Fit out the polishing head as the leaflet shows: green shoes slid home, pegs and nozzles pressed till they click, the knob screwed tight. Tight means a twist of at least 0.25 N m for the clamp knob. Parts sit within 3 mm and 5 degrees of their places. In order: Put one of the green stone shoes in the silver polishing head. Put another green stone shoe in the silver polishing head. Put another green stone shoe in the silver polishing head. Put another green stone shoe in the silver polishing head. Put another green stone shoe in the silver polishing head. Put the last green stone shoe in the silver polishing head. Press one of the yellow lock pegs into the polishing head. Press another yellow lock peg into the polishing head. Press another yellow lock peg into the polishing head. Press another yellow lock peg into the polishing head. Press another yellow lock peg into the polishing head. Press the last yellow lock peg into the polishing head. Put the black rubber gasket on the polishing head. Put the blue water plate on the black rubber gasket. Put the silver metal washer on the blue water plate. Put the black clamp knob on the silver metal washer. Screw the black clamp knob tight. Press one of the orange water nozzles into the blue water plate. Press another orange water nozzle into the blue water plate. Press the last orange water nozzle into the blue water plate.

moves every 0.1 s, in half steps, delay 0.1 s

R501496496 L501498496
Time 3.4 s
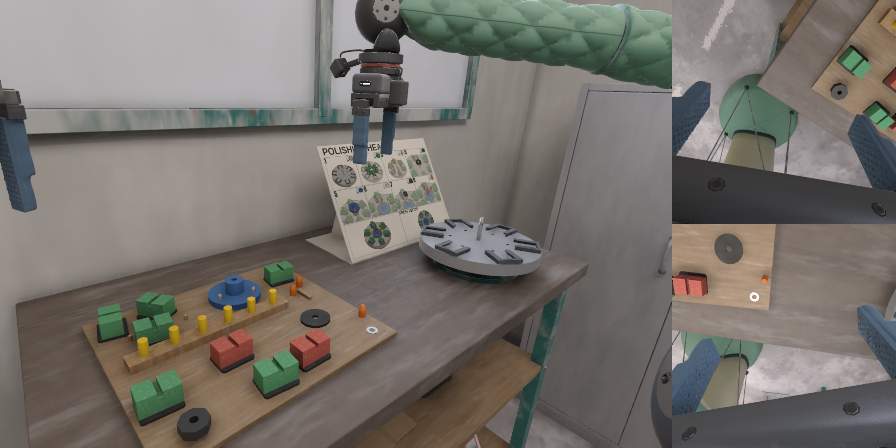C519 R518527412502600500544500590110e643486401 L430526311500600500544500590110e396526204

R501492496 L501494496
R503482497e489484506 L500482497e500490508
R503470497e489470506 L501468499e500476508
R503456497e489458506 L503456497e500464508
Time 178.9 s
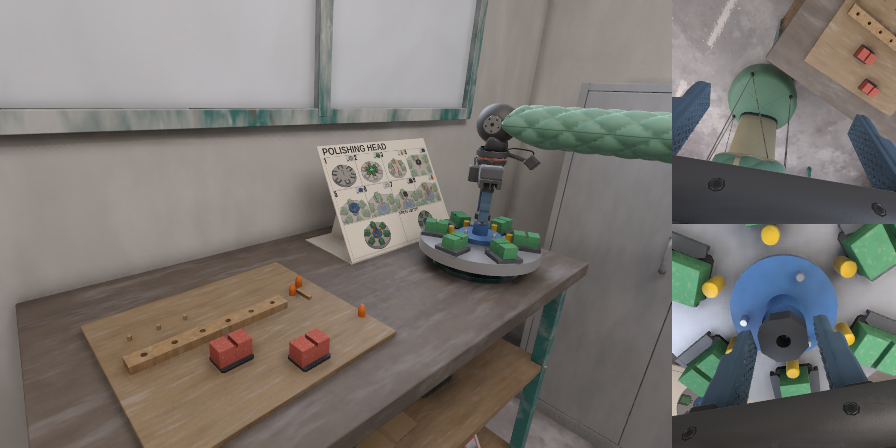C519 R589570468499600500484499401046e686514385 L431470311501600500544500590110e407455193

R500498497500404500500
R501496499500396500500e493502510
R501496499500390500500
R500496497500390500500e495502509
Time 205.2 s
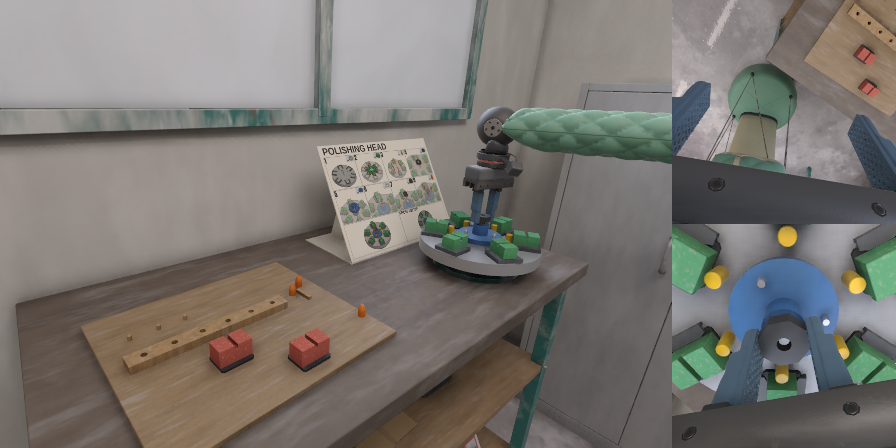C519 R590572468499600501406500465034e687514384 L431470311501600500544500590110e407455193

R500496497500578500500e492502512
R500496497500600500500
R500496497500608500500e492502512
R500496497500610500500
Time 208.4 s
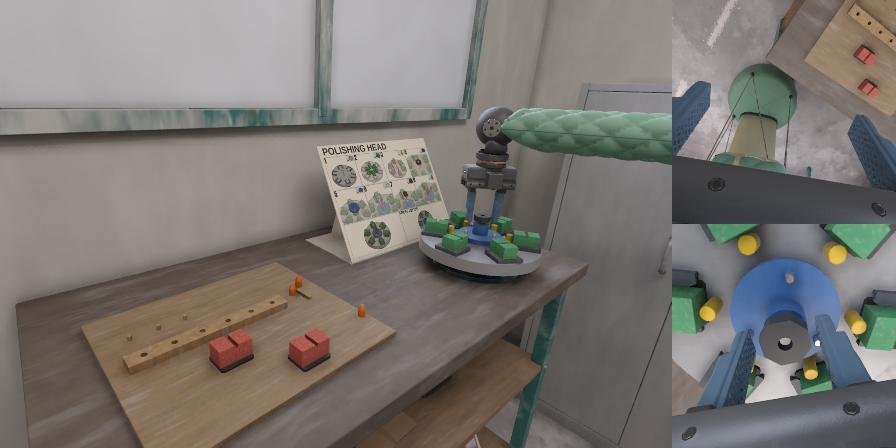C519 R589572467501600498600499497046e686514385 L430470311501600500544500590110e407454193

R503494497
R503482497
R501464496
R494444492
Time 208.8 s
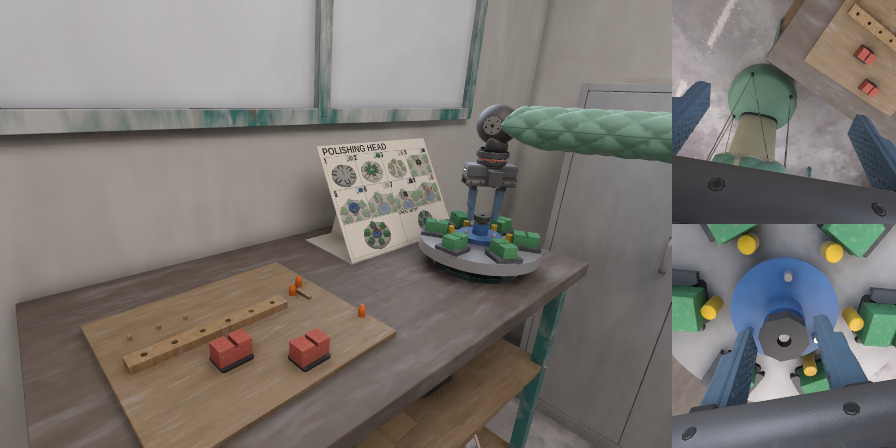C519 R590568466501600498600499497046e686514385 L431470311500600499544500590110e407454193

R484434482501500501482
R462452464501504501500e486506517
R442482445500508500500
R423506430500514500500
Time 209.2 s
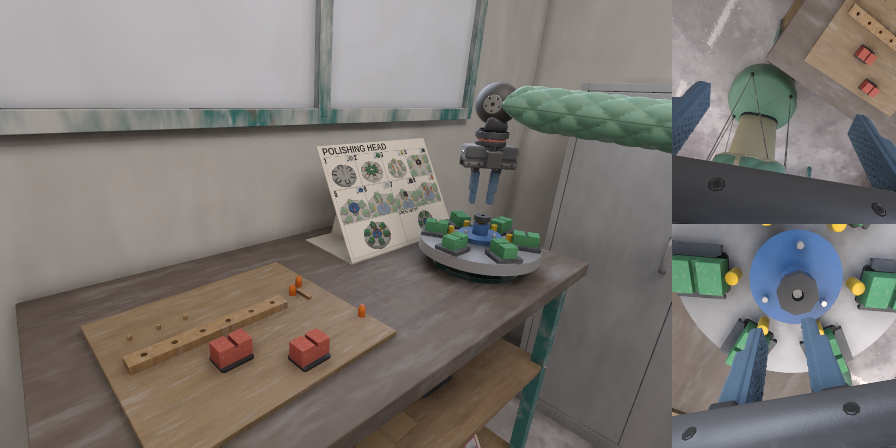C519 R581559459500600499600500494028e685514386 L431470311500600500544500590110e407454193

R416520423500518500500e468496533
R413524420500520500500e463502539
R411522419499520501500e460506542
R413518418499520501500e455500545
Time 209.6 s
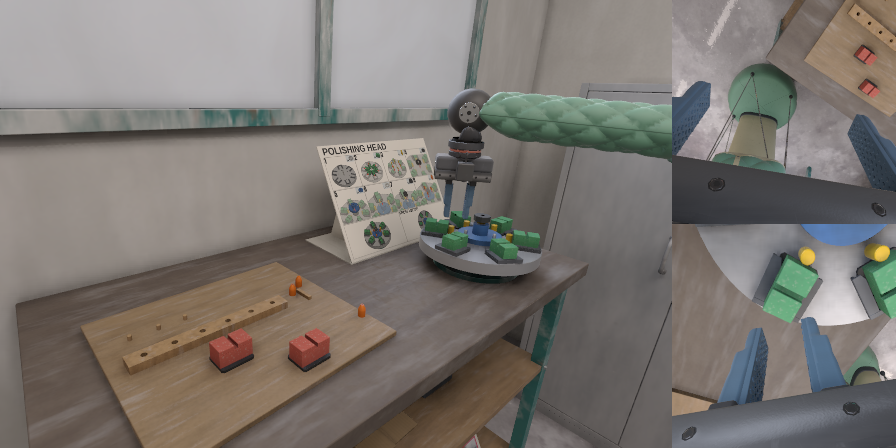C519 R562565443500600499598499479028e679514393 L430470311501600499544500590110e407454194

R414516419500520500500e446502551
R411516419500520500500
R410516418499520501500
R410520418499520501500
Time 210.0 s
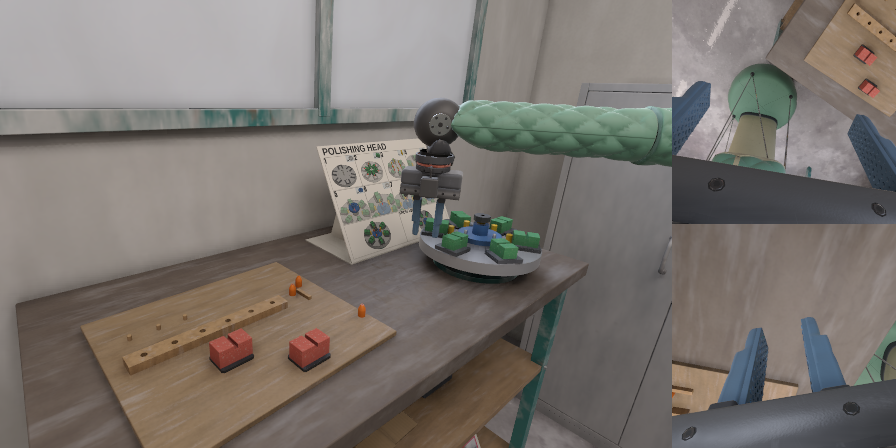C519 R542569425500600499593499464028e667513403 L431470311500600499544500590110e407454194

R410522418501520501500
R411520416501520501500
R414520416499518501500
R430532431499514501500
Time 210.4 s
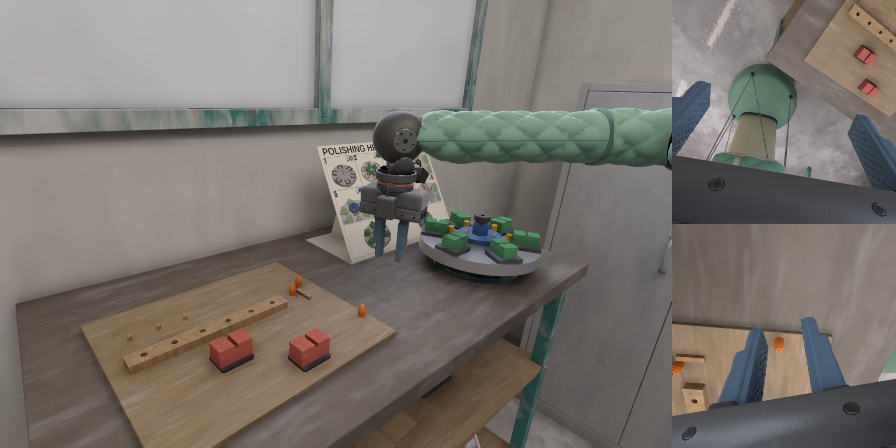C519 R522575408500600499587500451028e649514415 L430470311501600499544500590110e407454194

R452546449499508501500
R477544472
R494534489
R503516497
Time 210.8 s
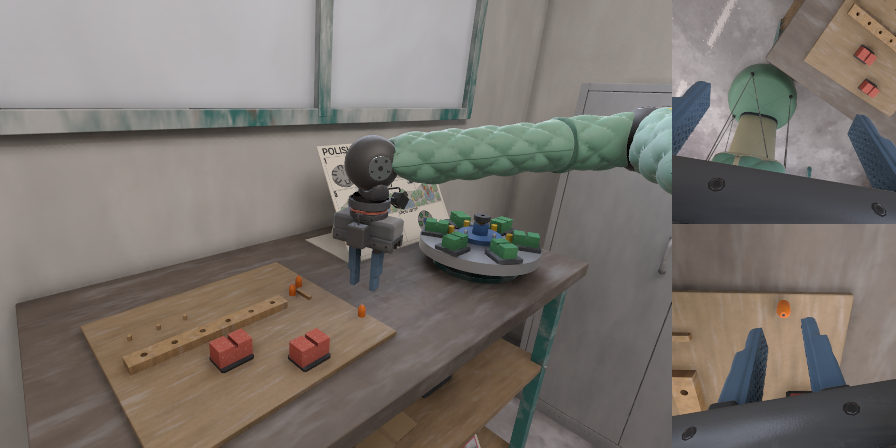C519 R516584401500600498585499448028e641515420 L431470311501600499544500590110e407454194

R501502499
hold
hold
R500516497
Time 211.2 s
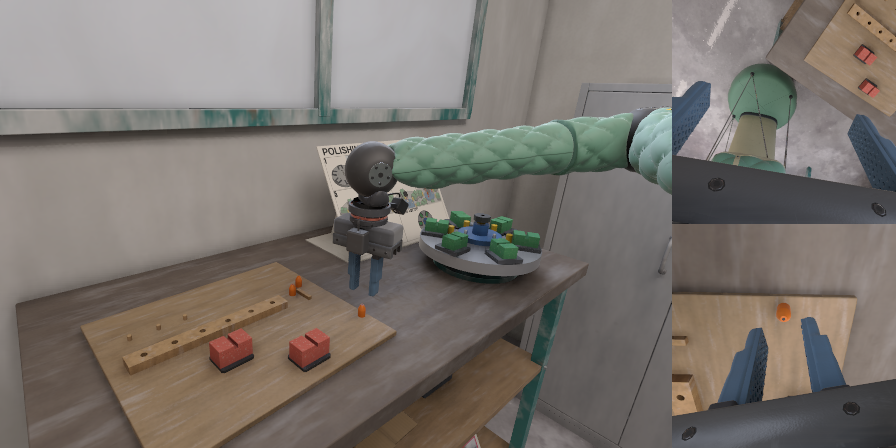C519 R516585401499600498585500448028e640515420 L431470311501600500544500590110e407454193

R501536496
R501546496
R501544499
R501532499
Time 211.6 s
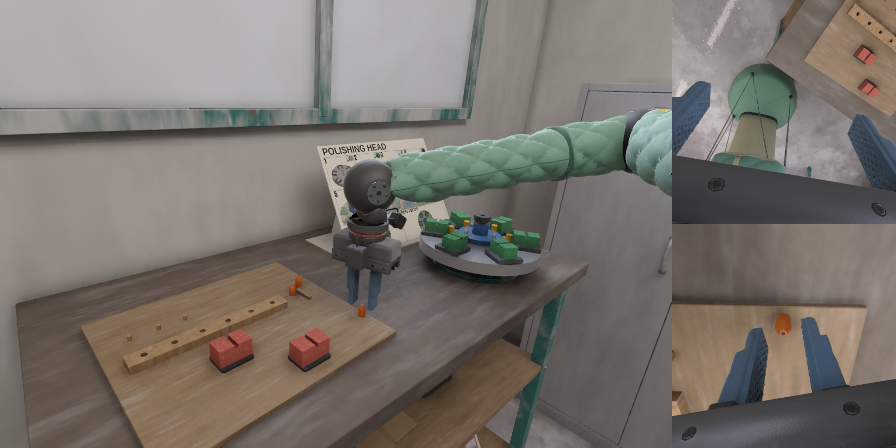C519 R516595401499600498585500448028e639516421 L431470311501600499544500590110e407454194

R500514497501500499478
hold
R500498497
hold
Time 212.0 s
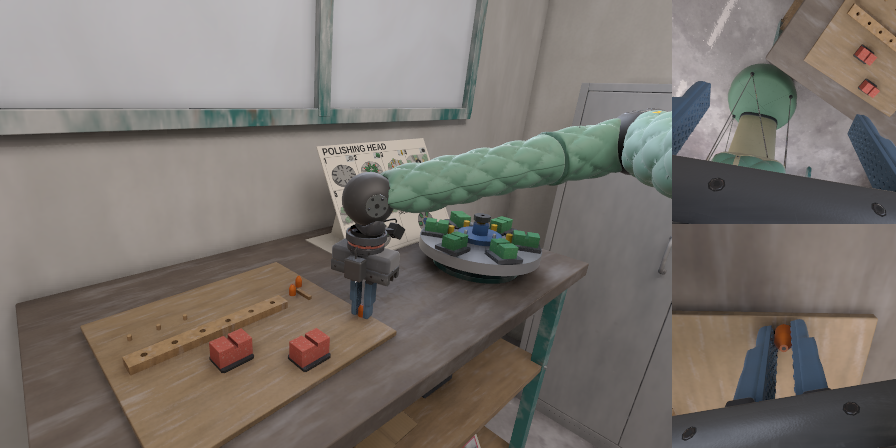C519 R516597401500600499585499448013e638516421 L431470311501600500544500590110e407454194

R501494499
R503480500
R507462504
R523440519500504500500
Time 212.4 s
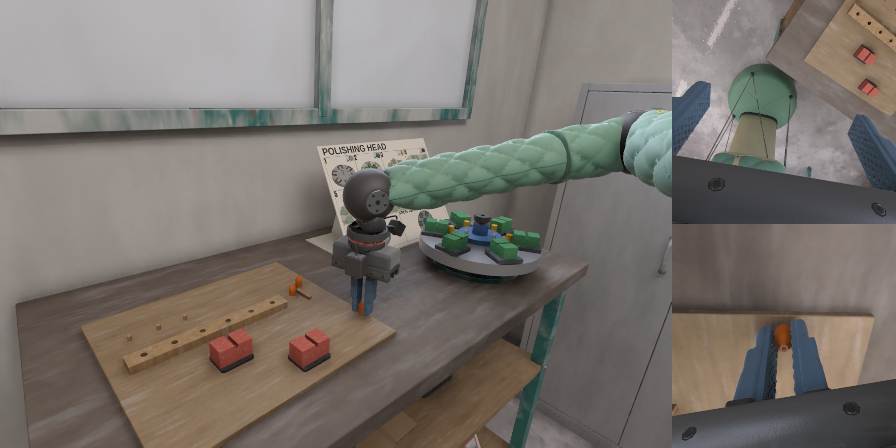C519 R516593402500600499585499448013e640515420 L431470311501600499544500590110e407454194

R544424538500508500500e553496473 Le499504510
R564426560500512500500
R579436577500518500500
R584452580500520500500
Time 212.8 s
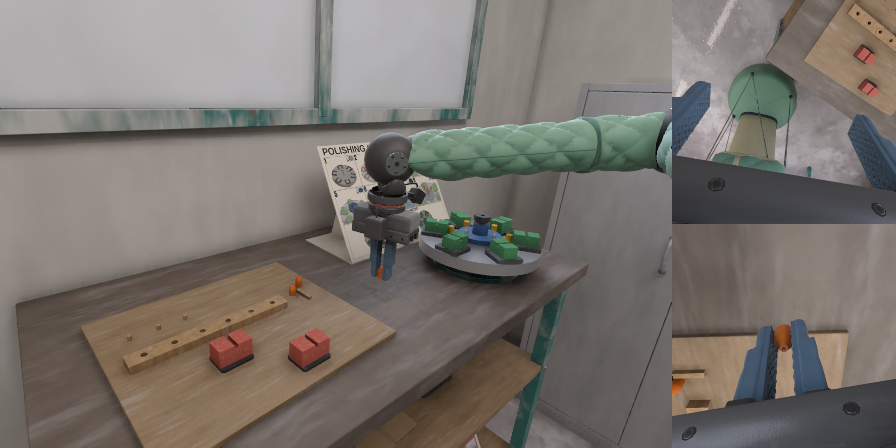C519 R529579414499600498580500440013e656514412 L431470311501600500544500590110e408454193

R584456583501520499500
R583454581501520499500e554498460
R584454580500520500500e551506460
R586454578500520500500e543504463
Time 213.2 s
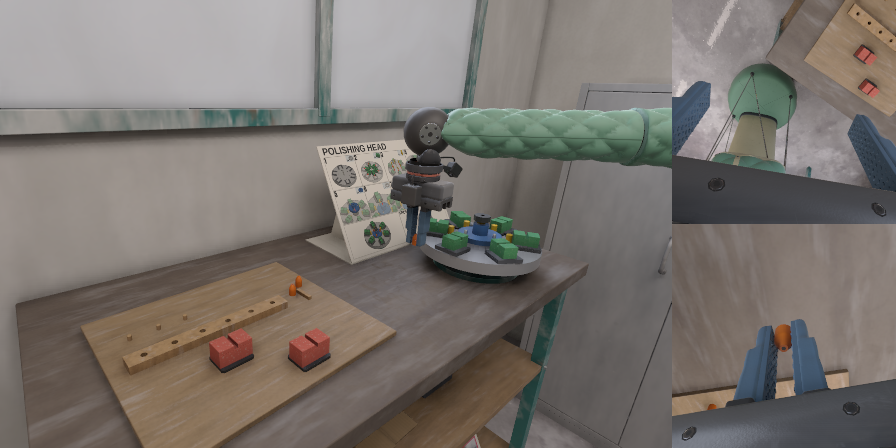C519 R547570433499600498570499428013e670513400 L430470311501600500544500590110e407454193

R589452578501520499500e537496466
R589452578503520500500e530496471
R589454578501520499500e525502477
R584458577501518499500e515498484
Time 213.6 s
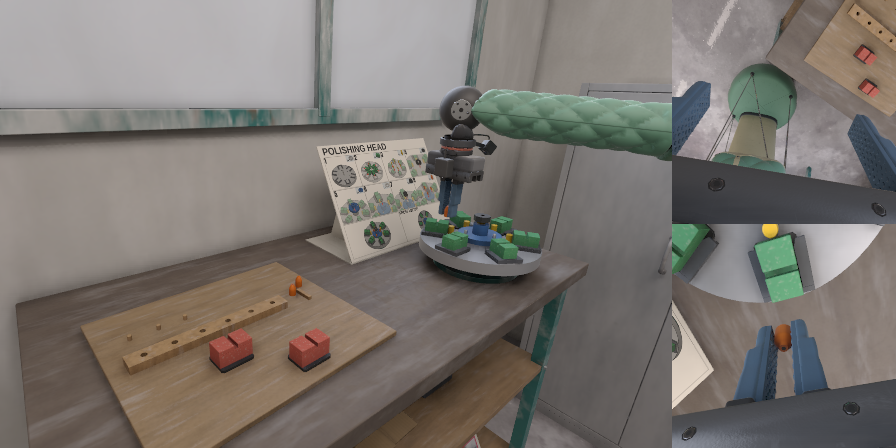C519 R567560451499600498558499419013e679513392 L431470311500600500544500590110e407454193

R577466576501516499500e507498493
R558496558501510499500e501500499
R538530539e499500501
R520560519e496500504
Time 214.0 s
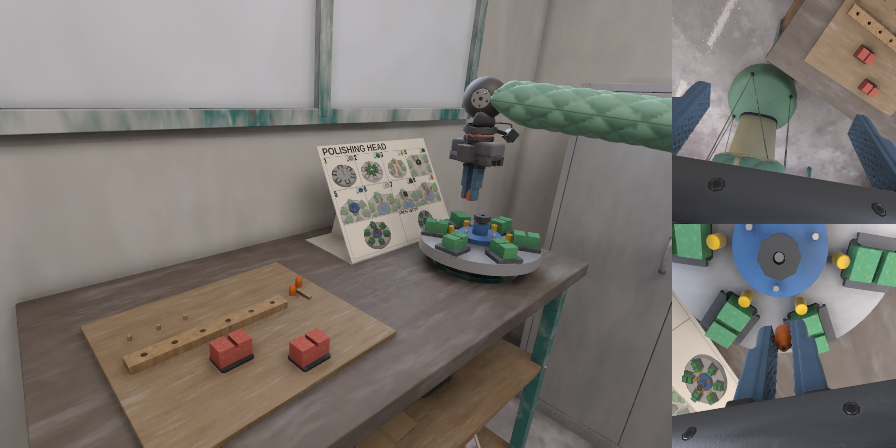C519 R580560464499600499551499414013e682513389 L431470311500600500544500590110e407454193

R507572504e495498506
R501560499e492498509
R501540496e492500509
R501516496e492500509
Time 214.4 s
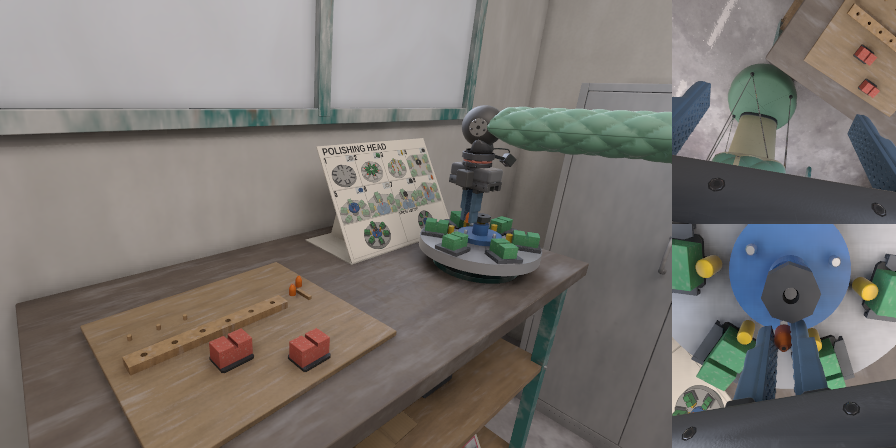C519 R581573465499600499551499414013e683513389 L431470311501600500544500590110e407454193

R500502497e490500510
Re490500510
R500496497500502500500
hold
hold
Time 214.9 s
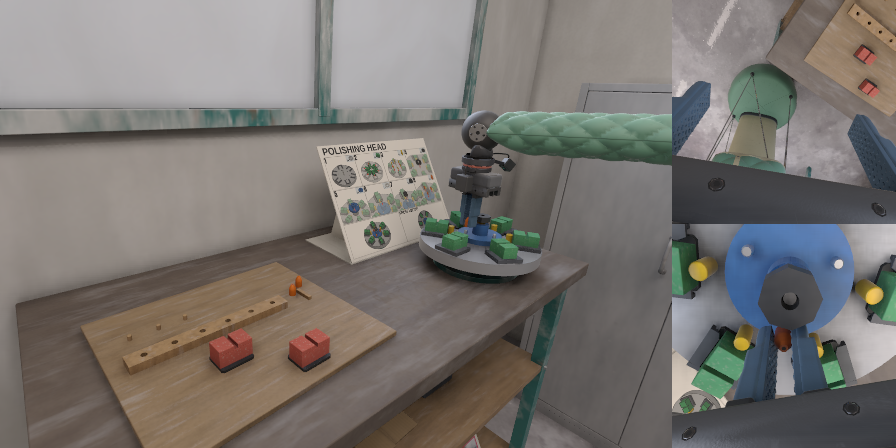C519 R581574465499600499551499414013e683513389 L431470311501600500544500590110e407454193

R500502497
R498508496
R498512496
R501512496
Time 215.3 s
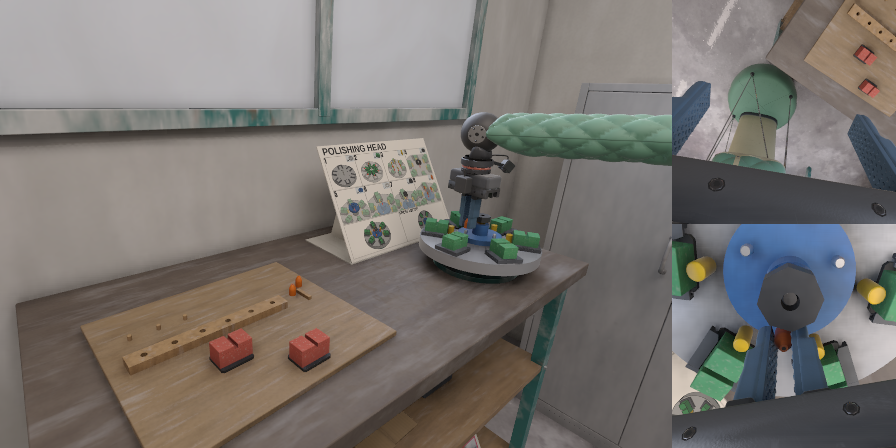C519 R580576465499600499551499414013e682513389 L431470311501600500544500590110e407454193

R503506497
R501502496
hold
R501498496
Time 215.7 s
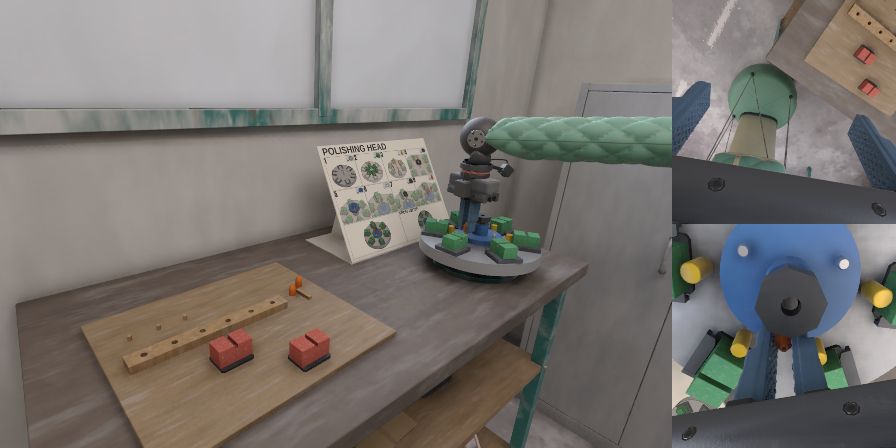C519 R580577465499600499551500414013e682513389 L431470311501600500544500590110e407454193

hold
R503504497
R503510497
R503512497
R503516497
hold
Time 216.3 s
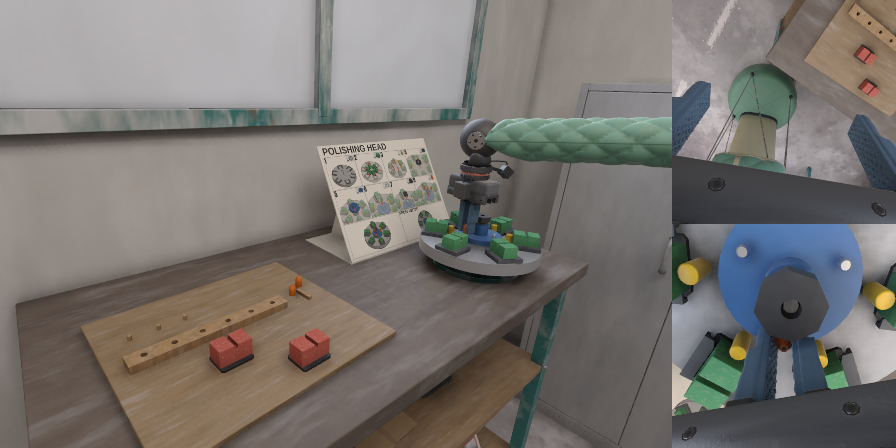C519 R580579465499600499551500414013e682512389 L431470311501600500544500590110e407454194

hold
R503502497500500500514
R501496496500500500511
Re492506509
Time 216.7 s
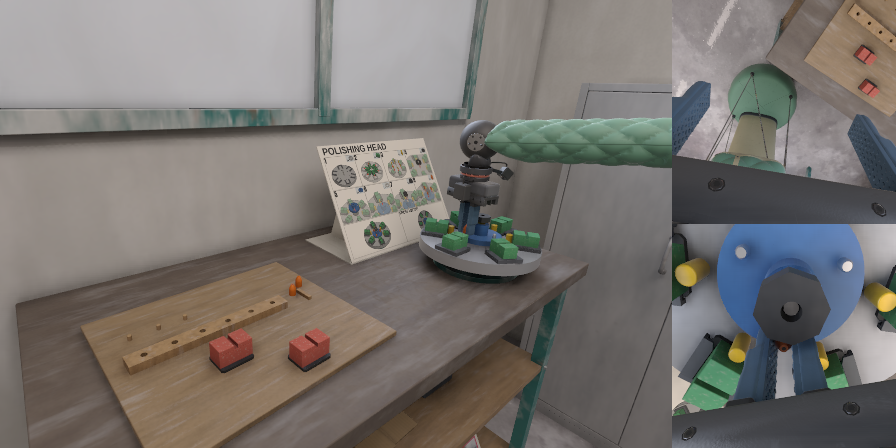C519 R580579465499600499551500414021e682512389 L431470311501600499544500590110e407454194

R501492496
R503476497
R501456496
R498428496e490502510
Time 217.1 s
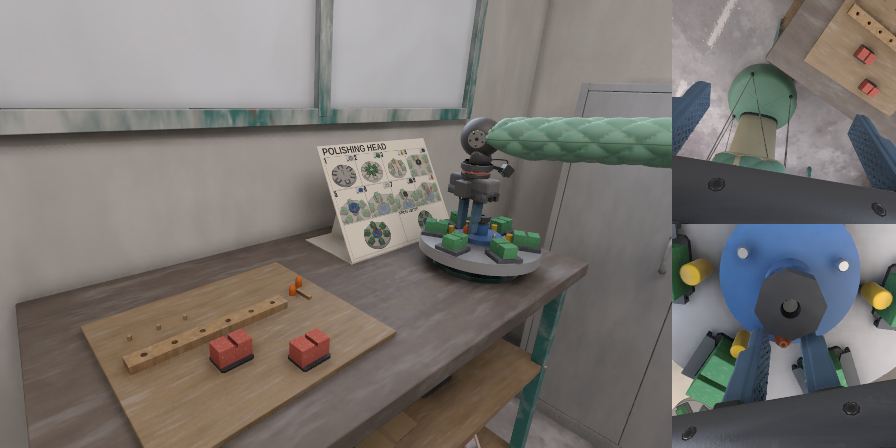C519 R581575465499600499551500414024e683513389 L431470311500600500544500590110e407455193

R493406496e488504513
R471420487500496500500e478502523
R448454476500492500504
R418486464500482500500
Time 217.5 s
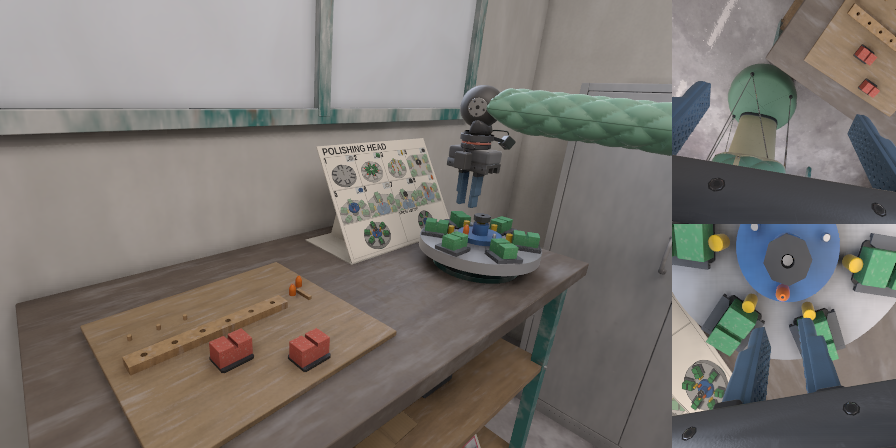C519 R574560463499600499553500415024e680513392 L431470311500600500544500590110e407454193

R393508454500472500500
R381520451500468500500e427504566
R378522448500466500500e421506566
R378520448500464500500e411502568
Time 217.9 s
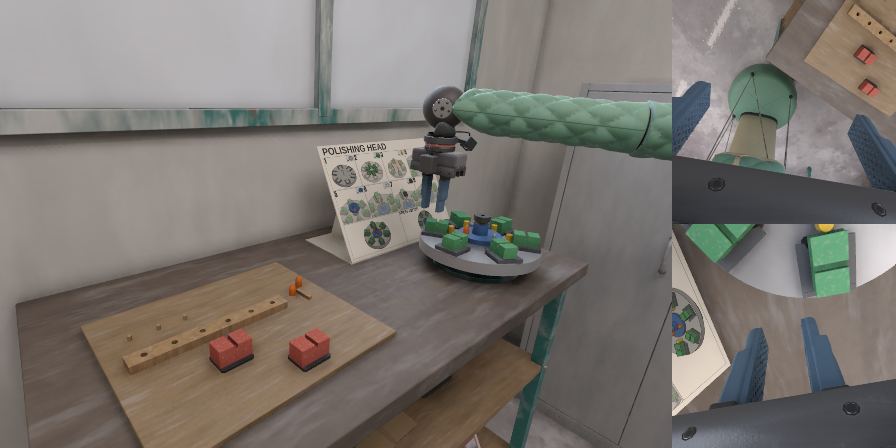C519 R549564453499600499571500430028e667513404 L430470311501600499544500590110e407454193

R378520448500464500500e407502566
R383520450499466501500
R380520447499466501500
R378520448500466500500
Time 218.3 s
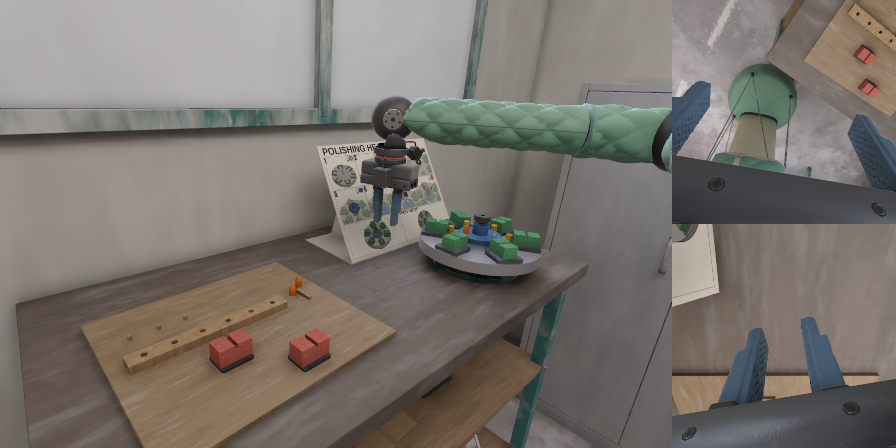C519 R523569442500600498587499451028e647514417 L431470311500600499544500590110e407454193

R374522447501464501500
R381522451500466503500
R390520454499468501500
R403532457500474500500e393512534
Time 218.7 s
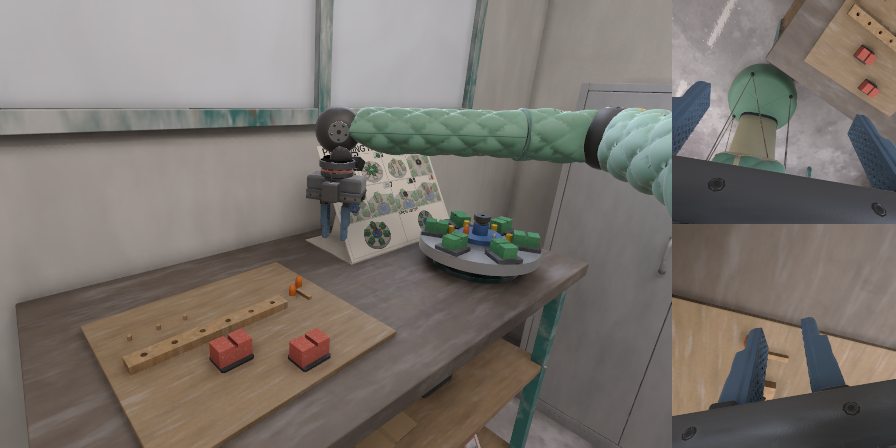C519 R496574431500600498597499476028e623516427 L430470311501600499544500590110e408454193

R423546465501484501500e409510524
R454544479501492501500
R484536491
R498520496
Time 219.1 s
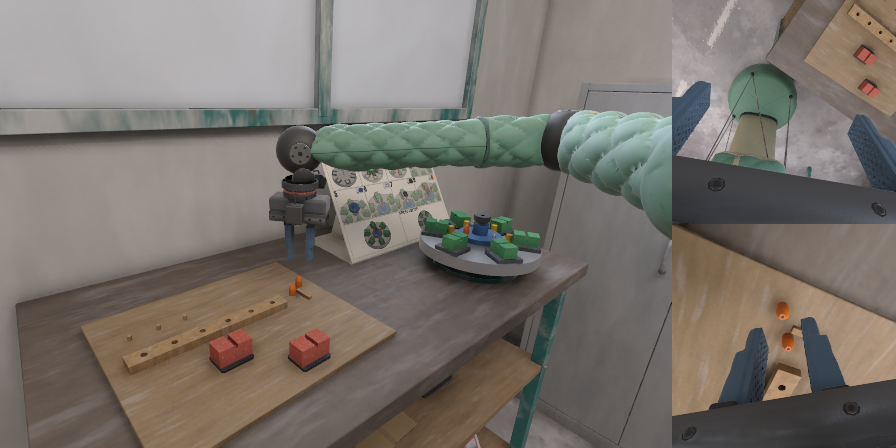C519 R484585427501600499599499484028e611518430 L430470311501600500544500590110e408454193

hold
hold
R500496497
R500500497
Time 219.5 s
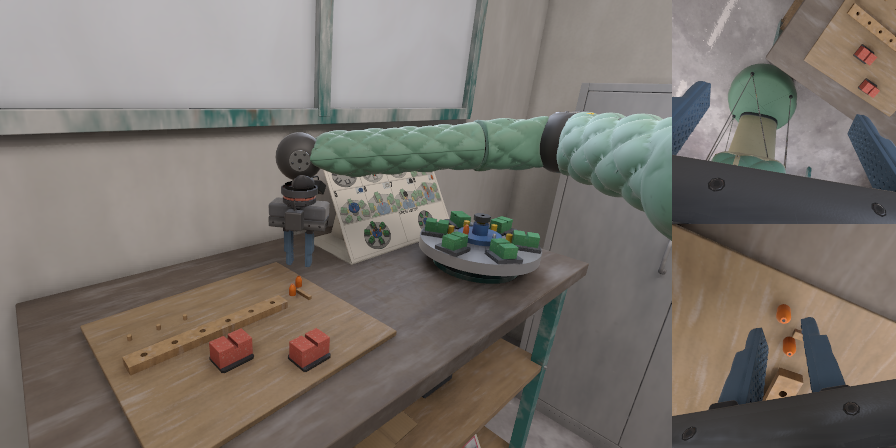C519 R484585426500600499599500484028e611518430 L431470311500600500544500590110e408454193

R499516499
R499532499
R500540497
R501542496
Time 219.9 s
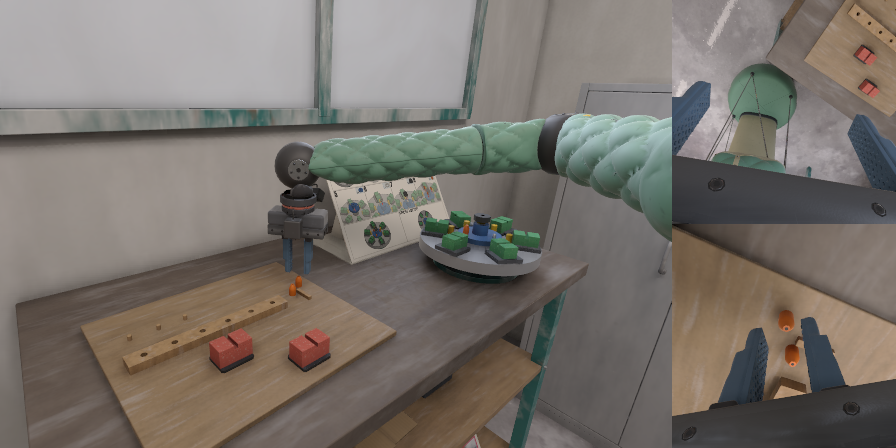C519 R484592427500600499599499484028e610520430 L430470311501600500544500590110e408454193

R500530494
R501516496500500500478
hold
hold
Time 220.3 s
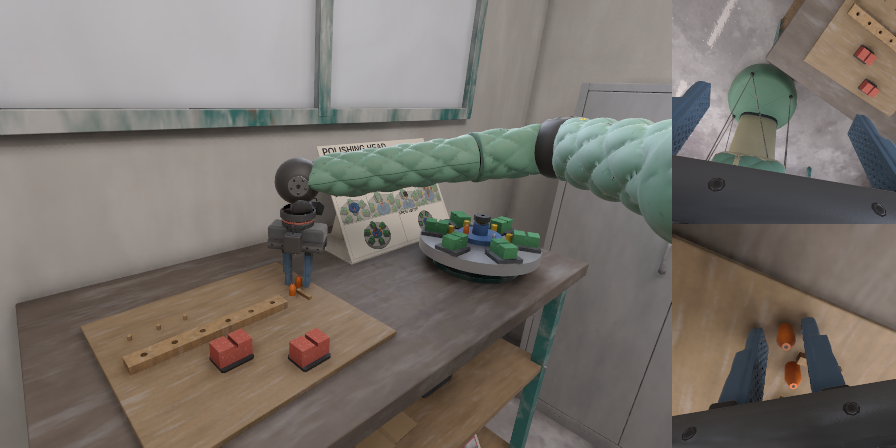C519 R484597426500600499599499484013e609521430 L431470311501600500544500590110e408454193

R500496497
R500494497
R503480497
R508464500
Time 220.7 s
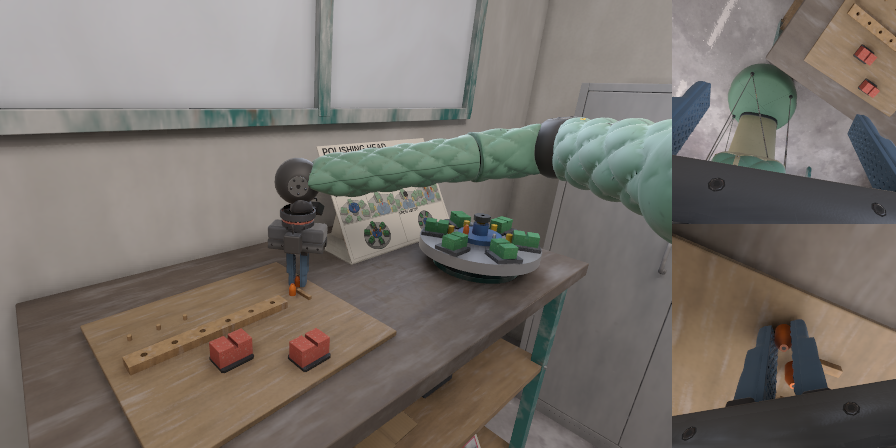C519 R484596426500600499599500483013e610520430 L431470311501600500544500590110e408454193

R530444506500496500500
R554432513500492500500
R583438523500484500500
R604452530500476500500
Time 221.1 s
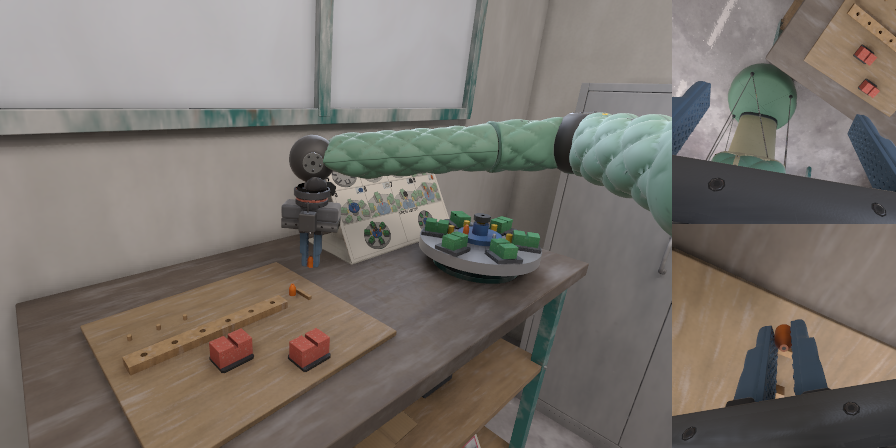C519 R495584430500600499600500491013e623517427 L431470311501600500544500590110e408454193

R613458532500474500500
R617460533499472499500
R616462535499472499500
R613464532501472499500e585496457
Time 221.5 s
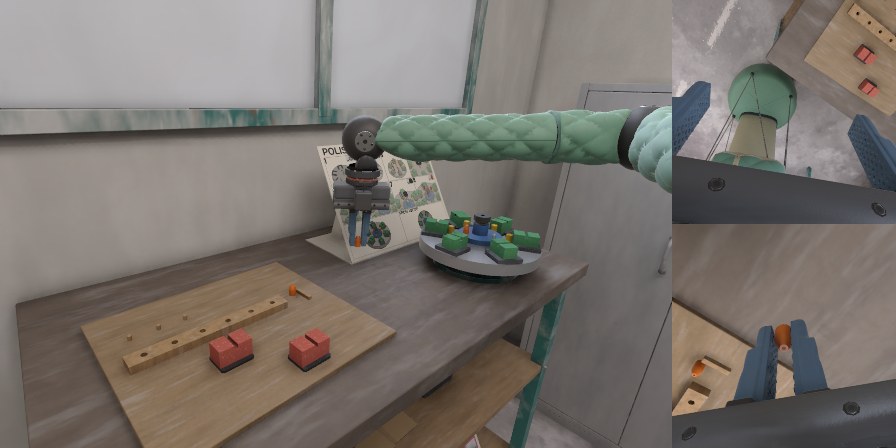C519 R521575437500600498599500512013e646513417 L431470311500600500544500590110e408454193

R614462531501472499500e584500452
R617462531500472500500e579502448
R616460532500472500500
R616460532500470497500
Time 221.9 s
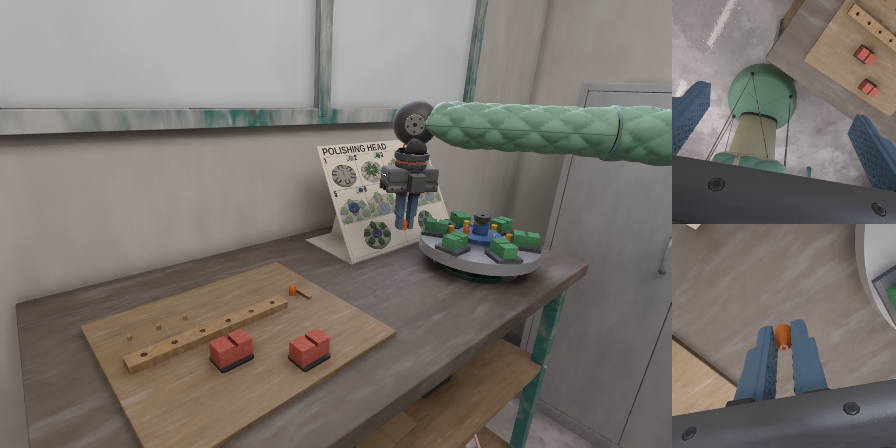C519 R546568445500600499594500533013e666513404 L431470311501600500544500590110e407454193

R614458534500470497500
R614458531500472500500e559502446
R615462529500472500500e554502446
R618464532501472499500e548502449
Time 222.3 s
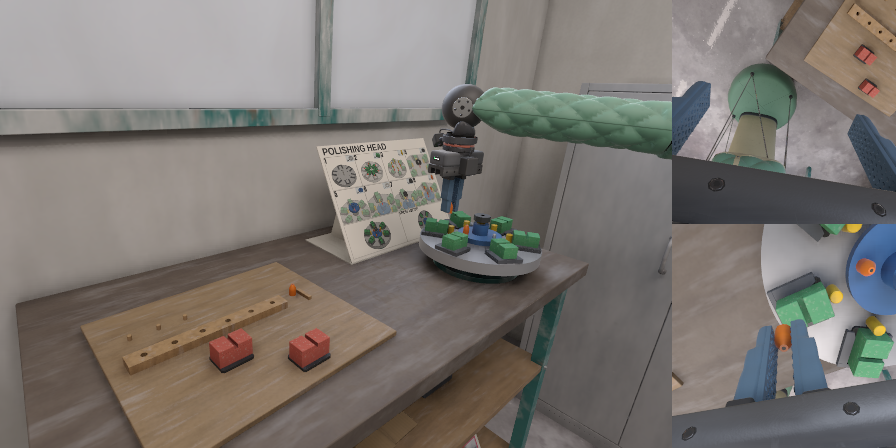C519 R572559452500600499585500553013e682513390 L431470311501600500544500590110e407455193

R611470531501476499500
R600478528500482500500
R577508520500488500500
R546540510501494499500e512504484 Le499504513
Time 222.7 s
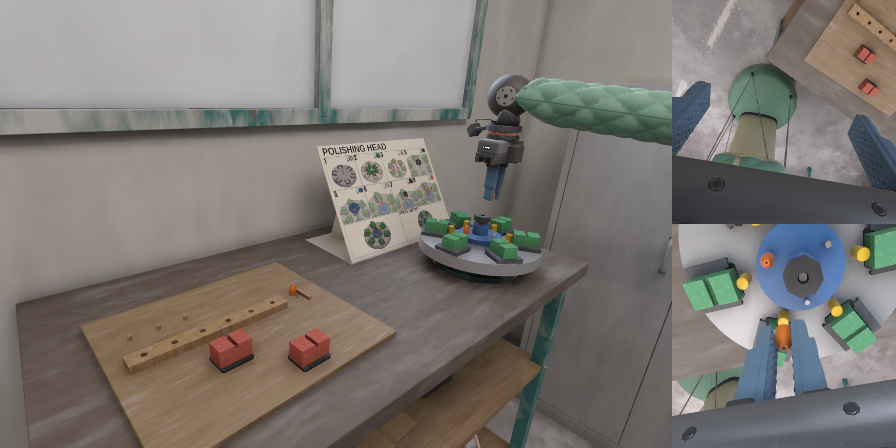C519 R593557459500600499576501565013e691512379 L431470311500600500544500590110e407454193

R523564502e505510494
R507572498
R501558496
R501536496
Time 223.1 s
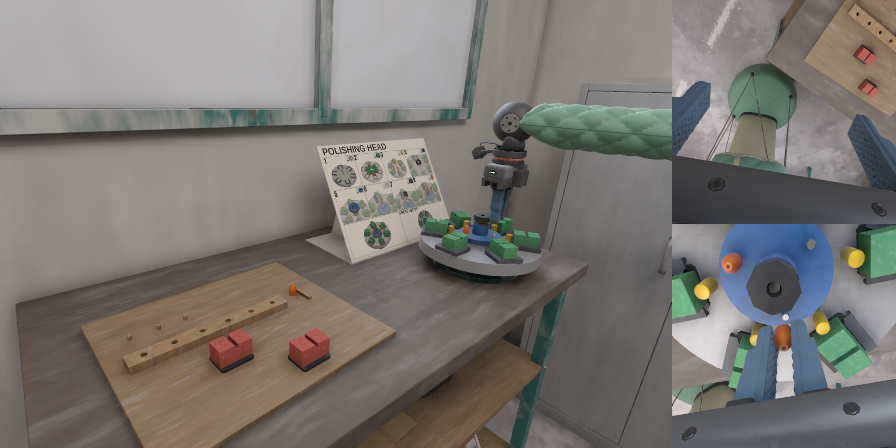C519 R596571459501600499575500566013e692513377 L430470311501600499544500590110e407454194

R501516496
hold
hold
hold
R501504499
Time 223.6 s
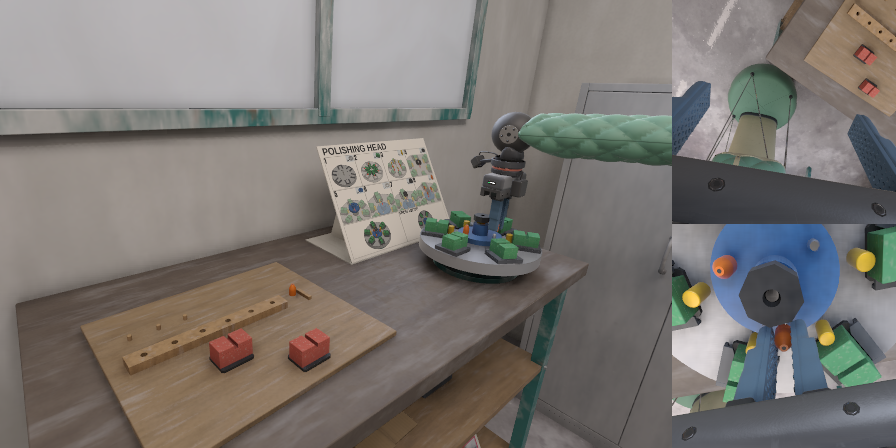C519 R596574459501600499576500566013e692513377 L431470311500600500544500590110e407454193

R501510499
R501512499
R501510499
Re495510509
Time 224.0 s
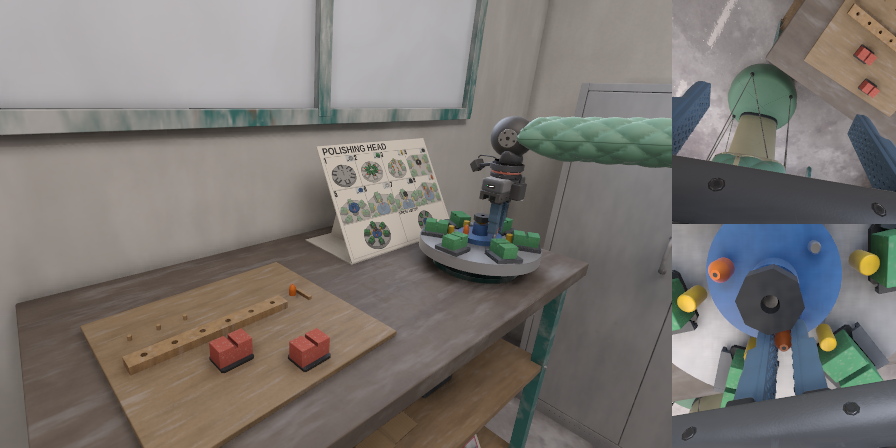C519 R596577459502600499576500566013e692513377 L431470311501600500544500590110e407454193

R500500497
R500500497
hold
R500500497
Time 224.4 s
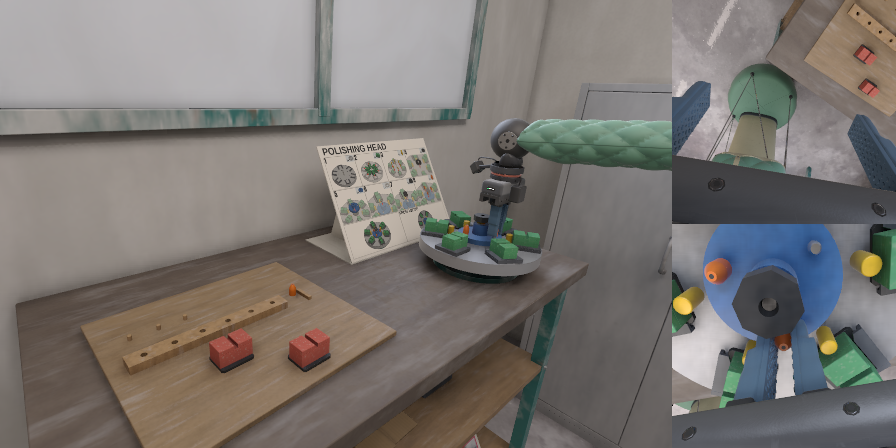C519 R596577459501600499576499566013e692514377 L431470311501600500544500590110e407454194

R500504497
R500510497
R500514497
R500516497
